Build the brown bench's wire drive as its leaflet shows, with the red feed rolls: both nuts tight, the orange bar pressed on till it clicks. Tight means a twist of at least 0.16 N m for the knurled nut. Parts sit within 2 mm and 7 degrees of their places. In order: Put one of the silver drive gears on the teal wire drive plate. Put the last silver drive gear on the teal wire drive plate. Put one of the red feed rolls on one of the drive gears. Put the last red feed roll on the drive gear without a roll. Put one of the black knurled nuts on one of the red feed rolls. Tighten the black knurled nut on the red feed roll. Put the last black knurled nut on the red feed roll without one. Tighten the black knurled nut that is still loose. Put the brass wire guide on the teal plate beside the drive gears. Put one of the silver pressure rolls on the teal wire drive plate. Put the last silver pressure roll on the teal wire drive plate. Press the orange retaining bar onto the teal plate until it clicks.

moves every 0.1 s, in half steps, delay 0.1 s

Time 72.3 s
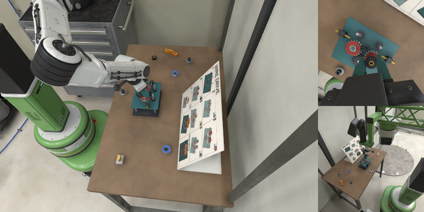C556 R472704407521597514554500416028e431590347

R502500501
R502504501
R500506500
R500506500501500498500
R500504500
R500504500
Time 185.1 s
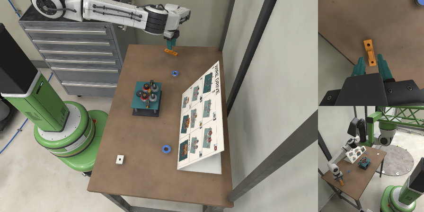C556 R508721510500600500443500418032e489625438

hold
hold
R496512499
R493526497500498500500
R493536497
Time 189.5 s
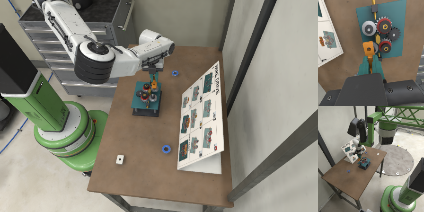C556 R484696420501600500400500510011e448600355

R494512472
R497508486498500499500
hold
hold
hold
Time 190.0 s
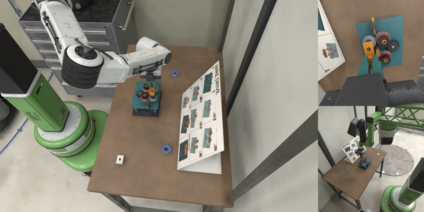C556 R482698413501600499401501512011e443599352

R500500500
R500504500
R500506500502502501500
R500506500
R500506500
R500506500
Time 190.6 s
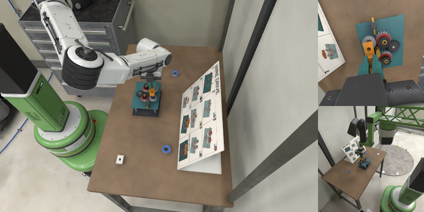C556 R482699413500600500401500513011e443600352

R500504500
R500504500
hold
R499502502
R500504500
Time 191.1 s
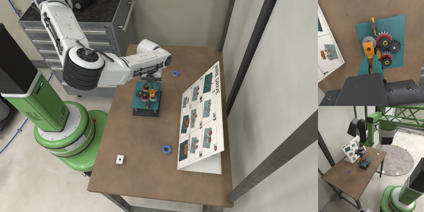C556 R482701413500600500401500513011e443601352

R500504500
R500504500
R499508502
R500510500
R500510500
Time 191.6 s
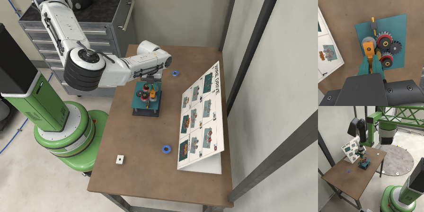C556 R482702413500600500401500513011e443602352

R500508500
hold
R500500500
hold
hold
hold
hold
hold
R499498502
hold
R500496500
hold
hold
R500498500
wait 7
R500500500500500500514
R500500500500500500509
hold
hold
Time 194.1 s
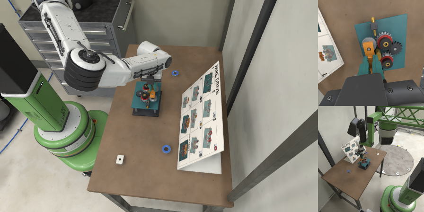C556 R482703413500600500401500513011e443603352

hold
hold
R500496500
R499482502
R499466502500500500540
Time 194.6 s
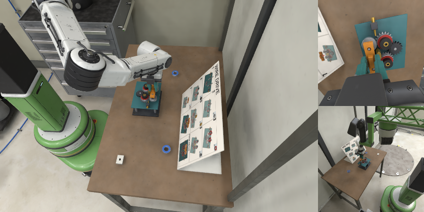C556 R482702413500600500401500513020e443603352

R498446499500500500540
R496432499500500500540
R489424500500500500540
R480422501500500500540
R476432501500500500540
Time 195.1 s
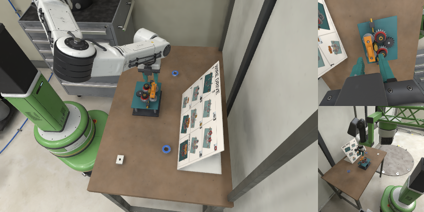C556 R480686413500600500401500513041e441592351

R476448501499500502540
R482466502499500502539
R488478502
R494488500
hold
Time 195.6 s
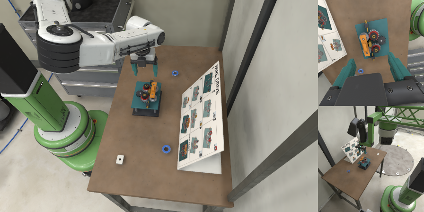C556 R476675413500600500401500513084e436582349

hold
hold
hold
hold
hold
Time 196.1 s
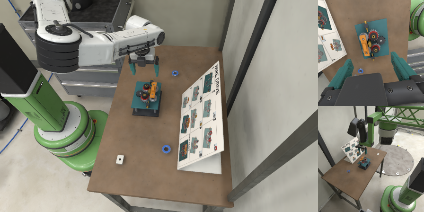C556 R476675413500600500401500513094e436582349

hold
hold
hold
hold
hold
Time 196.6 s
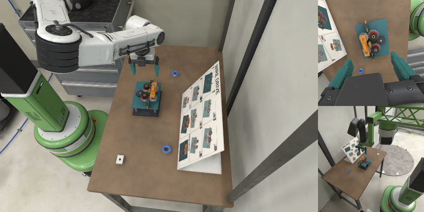C556 R476675413500600500401500513094e436582349

done
